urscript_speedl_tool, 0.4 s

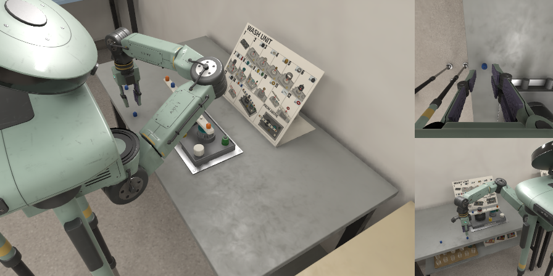R -291 750 990, 0 100 0, 87 0 49, 32. Base. Camera 824, 0 69 72, 100 0 0

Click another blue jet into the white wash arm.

speedl(in_tool([-0.002, 0.001, 0.061, 0.00, 0.00, 0.00]), a=5)
rq_move(187)
set_base([0.000, 0.000, 0.000])
